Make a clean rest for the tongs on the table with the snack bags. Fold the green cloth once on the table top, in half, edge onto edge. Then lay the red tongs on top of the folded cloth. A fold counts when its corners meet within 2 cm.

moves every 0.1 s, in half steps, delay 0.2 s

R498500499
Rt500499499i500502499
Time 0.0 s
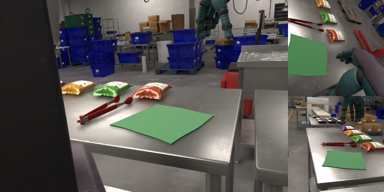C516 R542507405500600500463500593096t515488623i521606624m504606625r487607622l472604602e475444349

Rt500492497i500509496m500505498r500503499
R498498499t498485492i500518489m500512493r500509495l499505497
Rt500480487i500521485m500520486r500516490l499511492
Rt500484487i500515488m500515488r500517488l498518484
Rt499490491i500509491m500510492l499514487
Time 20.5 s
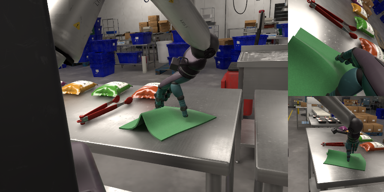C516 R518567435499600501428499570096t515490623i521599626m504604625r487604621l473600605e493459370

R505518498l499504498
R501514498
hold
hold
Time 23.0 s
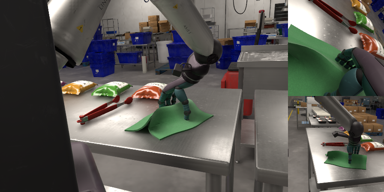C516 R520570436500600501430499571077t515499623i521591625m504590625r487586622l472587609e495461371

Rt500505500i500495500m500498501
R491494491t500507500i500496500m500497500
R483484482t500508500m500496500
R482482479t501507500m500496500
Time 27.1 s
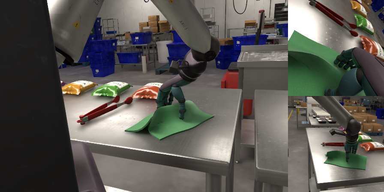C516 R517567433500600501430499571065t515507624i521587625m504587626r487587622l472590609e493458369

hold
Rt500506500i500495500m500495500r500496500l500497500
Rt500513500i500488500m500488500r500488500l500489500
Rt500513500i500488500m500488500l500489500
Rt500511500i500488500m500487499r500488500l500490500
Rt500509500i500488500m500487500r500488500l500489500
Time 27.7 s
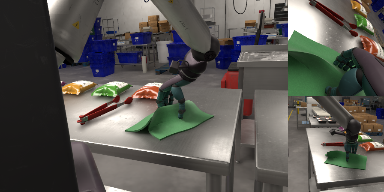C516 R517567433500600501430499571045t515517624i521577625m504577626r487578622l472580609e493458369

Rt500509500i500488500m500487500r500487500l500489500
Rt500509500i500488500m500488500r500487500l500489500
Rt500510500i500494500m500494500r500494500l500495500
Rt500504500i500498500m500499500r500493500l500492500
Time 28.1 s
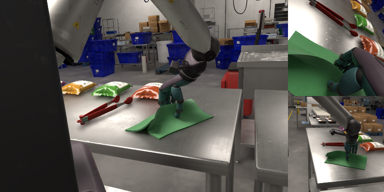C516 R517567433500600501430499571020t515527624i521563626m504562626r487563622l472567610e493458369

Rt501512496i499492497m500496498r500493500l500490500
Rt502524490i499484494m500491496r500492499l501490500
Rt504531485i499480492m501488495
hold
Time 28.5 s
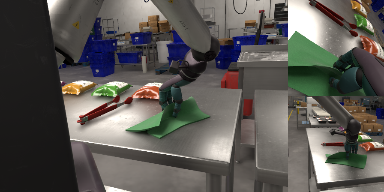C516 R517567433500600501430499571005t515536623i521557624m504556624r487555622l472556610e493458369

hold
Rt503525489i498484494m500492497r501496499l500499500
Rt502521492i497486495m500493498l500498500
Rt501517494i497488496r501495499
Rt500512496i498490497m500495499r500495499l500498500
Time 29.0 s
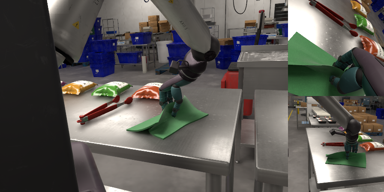C516 R517567433500600501430499571004t516537623i523556625m505555624r487554622l473553610e493458369

Rt501509498i500492498r500495499l500498500
Rt501507498i500493498m500497499
Rm500497499
Rt500507498i500494498l500499500
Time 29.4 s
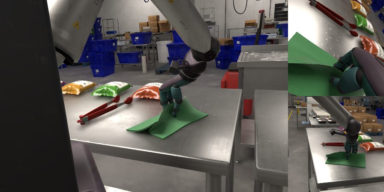C516 R517567433500600501430499571005t515535624i521556626m504553625r487551622l472551610e493458369

Rt500506499i500496499m500499500r501499499l500501500
Rt500501500i500502500m500505500r500506500l500505500
Rt500497500i500507500m500510500r500514501l499514501
Rt499495500i500509500m500511500r501510499l500512500
Ri500508499r501508499
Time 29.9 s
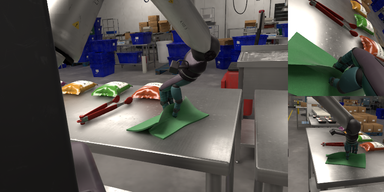C516 R517567433500600501430499571011t515533624i521559626m504559625r487559623l472559610e493458369

Rt500497500i500504500m500503500r500504499l501505499
Ri500501500l500504499
hold
R501488498498500499500
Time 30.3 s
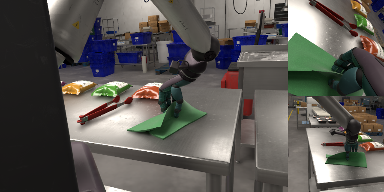C516 R517567433500600501430499571020t515529624i521565625m504564625r487565622l473565609e493458369

R502474496
R502470496
R500478496
hold
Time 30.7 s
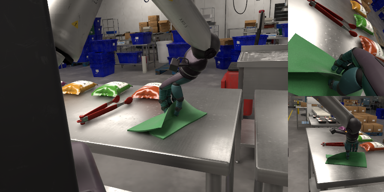C516 R518565433500600500430500571020t515529624i521565625m504564625r487565622l472567609e491457368

hold
hold
Rt500505500i500495500m500495500r500495500l500495500
hold
Ri500494500m500495500r500495500
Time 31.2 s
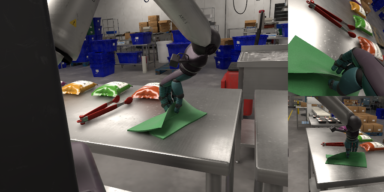C516 R518563433500600500430500571019t515530624i521564626m504563625r487564622l472566609e491456368

Rt500499500i500499500m500499500r500494500l500495500
Rt501513495i500492497m500496498r500494500l500494500
Rt503526490i499486495m500493497r500495500
Rt503530486i499484493m500492496
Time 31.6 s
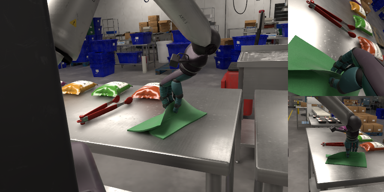C516 R518563433500600500430500571008t515535623i521558625m504559625r487557622l472559609e491457368

hold
Rt503525488i499485494r501497499l500499500
Rt503522491i499487495m501495498
Rt502518493i500488496l500498500
Rt502515495i500490497m500496499r500497500
Rt501510497i500492498m500497500
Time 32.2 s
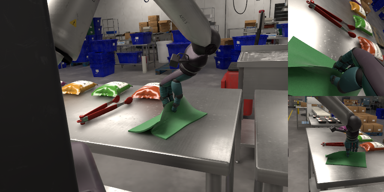C516 R518563433500600500430500571003t515539623i520558625m504556624r488555622l472555609e491457368

R498492499t500506499i499494499m500498500r500496499
R499474497498500499500t500505499i500495499l501499500
R502452496496500498500t500504499
R506430492495500497500t500503499i500496499r500497499l500498500
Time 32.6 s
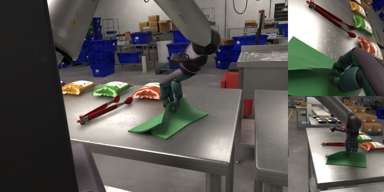C516 R518562433500600500430500571004t516537624i521557626m504556625r487553622l472554609e490456367

R512416486490500493500
R523414474485500485500t499502500
R533420463481500481500i500497499
R543430453477500476500t499502499
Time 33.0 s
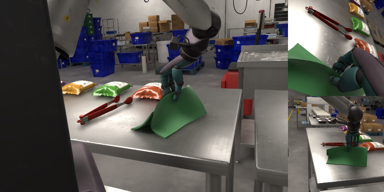C516 R520550430504600495430506571005t516536624i521557626m504555625r487551622l472552609e485452365

R552444446475500475500t500502499
R557462440475500475500
R557482440475500475500m500500501r500498500
R546504452477500476500
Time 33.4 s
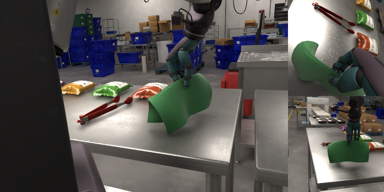C516 R529540422518597482432525569005t516535624i521556626m504555625r487551621l472552609e479449363

R523522474479500480500
R489536508
R460544537
R444546554
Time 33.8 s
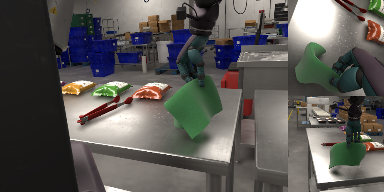C516 R534542416528591471436541565006t516535625i521556626m504555626r487550622l472552609e478449364

R437546559
R436546561
R436548561
R436548561
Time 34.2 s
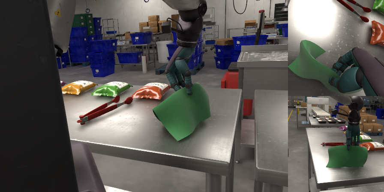C516 R525550426529591470436542564006t516535625i521556626m504555626r487550622l472552609e477450369

R437548559504500502500
R439548558506500506500
R444546554508500506500
R450540546508500506500
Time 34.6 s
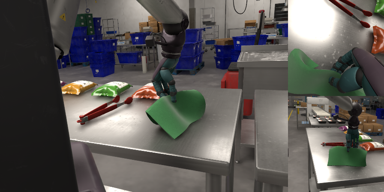C516 R514558436528591471436541565006t516534625i521556626m504555626r487550622l472552609e476453375

R457532538508500506500
R467524528506500506500
R476516519504500505500t499503500
R487508511
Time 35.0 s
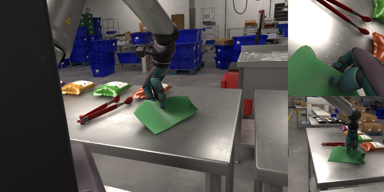C516 R507565443525593474434536566006t516535624i521557626m504555626r487550622l472552609e477456380

hold
R497502501
hold
hold
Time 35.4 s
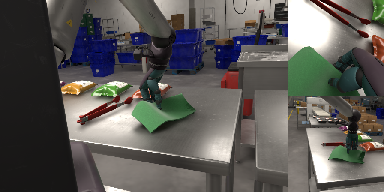C516 R505566445524594475434535566008t516533625i521557626m504555626r487550622l472553609e477457381

R499498497500500500500
Rl501498500
hold
R501500498
R499498497500500500500
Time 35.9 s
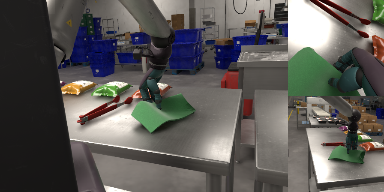C516 R505565445524594474434535566008t515533625i521557626m504555626r487550622l472552610e477457381

hold
hold
R501500498
hold
Rt500504499i500498500m500501500r501501500l500501500
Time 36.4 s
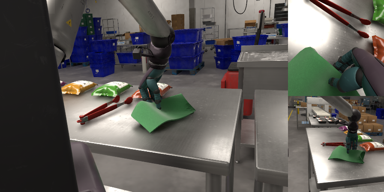C516 R505565445524593474434536566008t515533625i522557626m504555626r487550622l472552609e477457381

Rt500498499i500505500m499508500r500509501l499509501
Rt500490499i500513499m500512499r500516500l499517501
Rt500487499i499515499m500516499r500518500l500520500
Ri499512500m500512500r501513499l501512499
Rr501509499l501507499
Ri500502500r500506499l501505499
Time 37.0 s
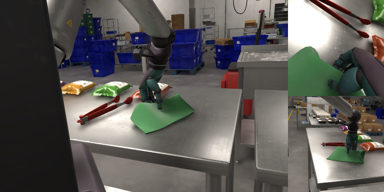C516 R505566445524593474434536566031t515523624i521570625m504569625r487567622l472570610e477457381

Rm500501500
R499498497
hold
R495500502505500503500
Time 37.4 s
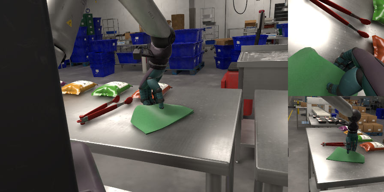C516 R505565445524593474434535566039t515520624i521574625m504573625r487575621l473576609e477457381

R488500509516500513500
R481500519524500519500
R476494523529500527500
R473484524530500528500
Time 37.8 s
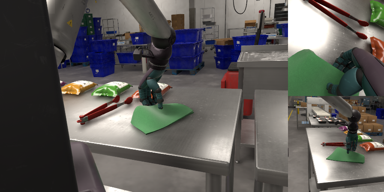C516 R503566447519596480432527568039t515520624i521574625m504573625r487575621l473577609e479457379

R476466523532500529500
R486448513529500527500
R503434495523500521500
R522428476513500514500
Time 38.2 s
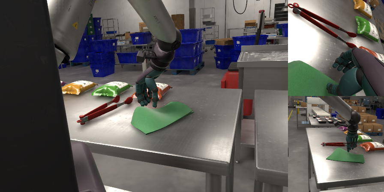C516 R499562452503600497430504571039t515520624i521574625m504573625r487575621l473577609e485456374

R536426458
R545426449
R550430445
R548436449
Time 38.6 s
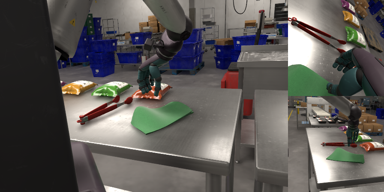C516 R504548446498600503430496571039t515520624i521574625m504573625r487575621l473577609e485453366

R542444455
R532456465
R519474478500500500500
hold
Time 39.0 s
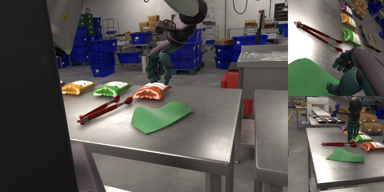C516 R511540439498600503430496571039t515520624i521574625m504573625r487575621l473577609e484450361

hold
hold
R484504480t500495500i500505500m500505500r500504500l500504500
R464512460t500483500i500517500m500517500r500516501l500513500
R441518437t500476500i500522500m500524500r500517501l500519497
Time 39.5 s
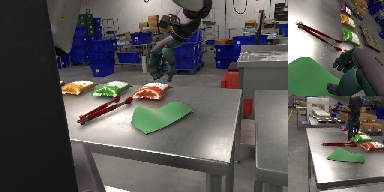C516 R511539438497600503430496571040t515519624i521575625m504574625r487575621l473577609e483449360

R429524421i500518500r500517500
R420526412r500511499l500508497
R419528409i500503500
R422526413
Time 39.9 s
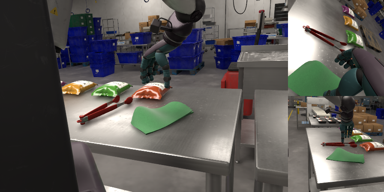C516 R503542428498600504430496571085t515497624i521597626m504597625r487594622l473595607e475444352

R427524420l499502499
R438520433
R451516447
R469510465
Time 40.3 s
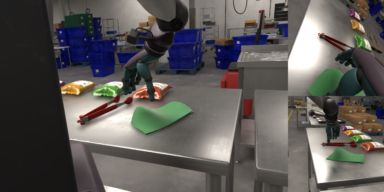C516 R490546414498600504430496571088t515495624i521598626m504598625r487599621l472598605e465441345

Rl500499501
hold
Rl501500500
hold
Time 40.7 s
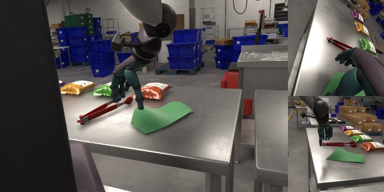C516 R485548408498600504430496571088t515495624i521598626m504598625r487599621l472599605e461440343

Rl500501500
R504502514497500496500t500513500i500489499m500488500r500487500l500492503
R509504539490500490500
R515508569480500482500t500512500i500490499m500488500r500488500l500488503
R521510595473500474500t500512500i500488500m500488500r500488500l499489501
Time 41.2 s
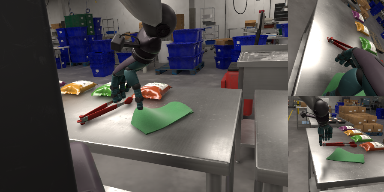C516 R485548410499600502429498571070t515504624i521589625m504589625r487589621l473590609e462440344

R525512613469500470500t500505500i500496500m500499500r500494500l499496499
R528512622466500466500t501516499i500491500m500497500r500495500l499497498
R526522616468500467500t500503500i500496500m500496500r500498500
R526536605471500469500t499502500m500495500l500498500
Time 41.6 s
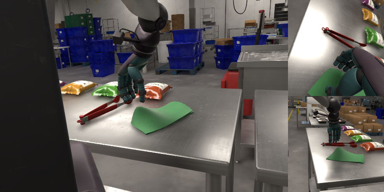C516 R490550427515598484431522569051t516515624i521580625m504583625r487579621l473581609e469444356

R521552579479500475500t499501500i500498500m500499500
R519564549488500484500t500499500i500500501m500498500
R515566522t500499500i500501500
R511558506i500501500m500498500
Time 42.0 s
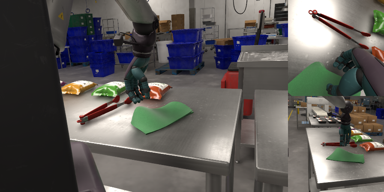C516 R494558442529591470435541564043t515519624i521576625m504579625r487578622l473579609e473451373

R506546501
R504534500
R504522497
R502512496
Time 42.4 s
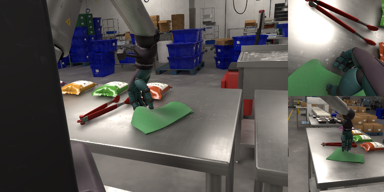C516 R496567443530591470436542564044t515517624i521577625m504577625r487578622l473579609e476454378

hold
hold
hold
hold
R504500493t500512500i500489500m500488500r500488500l500488500
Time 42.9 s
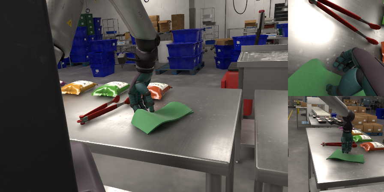C516 R496568443530591470436542564044t515517624i521576625m504577625r487578622l473579609e476455378

R507500490i500488500
R508500489t500511500i500488500m500488500r500488500l500489500
R508498489t501511500i500489500r500490500l500495500
R509498487i500495500m500495500r500495500l500495500
R509498487t500504500i500494500m500494500r500495500l500495500
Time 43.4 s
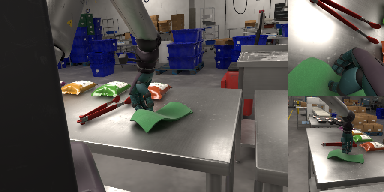C516 R497568442530591470436542564022t514528625i521565626m504564626r487565622l473567609e477455378

R509498487i500497499m500499499r500494500l500492500
R509498487t501515495i500489497m500496498r500493500l500492500
Rt503527489i499484494m500493497
Rt504529488i499483494
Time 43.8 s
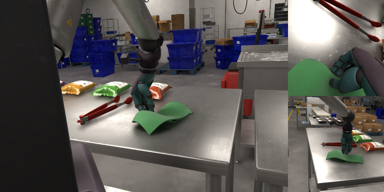C516 R499568440530591470436542564013t515532625i521560626m504560625r487557622l472559609e477454377

Rt504523490i499485494
Rt504519493i499486495
Rt504513495i499486495m501496498r500499500l500499500
Rt503509497i499488496m501497499r500498500
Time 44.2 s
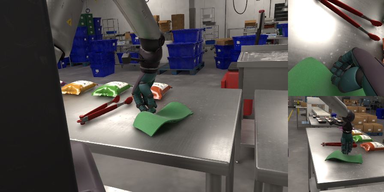C516 R499568439530591470436542564001t513542621i521559626m504557624r487554622l473555609e477454376

Rt503507498i499488496l500498500
Rt503504499i499490497m500498500l500499500
Rt502501500i500492498m500499500
Rt502500501i500493498
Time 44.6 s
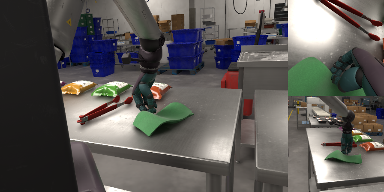C516 R499568439530591470436542564001t513542622i521559626m504557625r487552622l473554609e477454376

Rt502499501i500494498
Rt502499501r500499500l500499500
hold
Rt501500500i499497499m500501500
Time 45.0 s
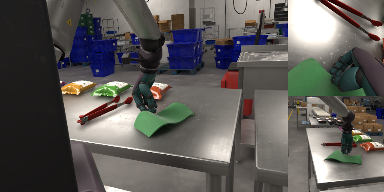C516 R499568439530591470436542564002t514539624i522556626m504556625r487551622l473553609e477454376

Rt501500500
R504496497502500501500t501500500
R514480494508498506500t501494501i500505501m499506501r500508501l498507501
R531462489517496516500t501483501i500517501m499515501r500518501l498516502
R547452484523494524500t500476500i500520500m500519500r500528500l499526501
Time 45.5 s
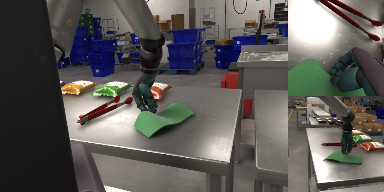C516 R501566439528592472435540565009t515535624i521558626m504560625r487555622l472556610e478454376

R558454481528494529500t500480500i500520500r501521499
R561472480529494531500i500513499m500512500l501511499
R561490480530498532500r500506499l501508498
R555510482528500529500
